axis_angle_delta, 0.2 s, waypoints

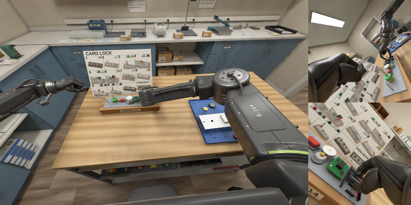R 597 7 74, 26 -2 -97, 97 1 26, 21, tips 11 22 105, 20 55 106, 5 58 107, -9 36 47, -18 35 43. L 598 321 170, 29 -62 -73, -24 69 -68, 0, tips 29 -54 85, 17 -35 54, 4 -34 54, -8 -32 49, -19 -32 46. Base. Head -5 48. Camera 134 -4 548, 66 -6 -75, -9 -100 0

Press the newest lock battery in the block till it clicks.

right position: 0.0 -0.1 0.5; rotation: 0.07 1.00 0.00 5.6; gripper: 2.1; thumb: 0.1 0.0 0.0; index: 0.0 -0.1 0.0; middle: 0.1 -0.2 -0.1; ring: 0.0 -0.2 0.4; little: 0.0 -0.1 0.4
left position: 0.0 0.0 0.0; thumb: 0.0 -0.1 0.0; index: 0.0 0.0 0.0; middle: 0.0 0.0 0.0; ring: 0.0 0.0 0.1; little: 0.0 0.1 0.0
base: 0.0 0.0 0.0
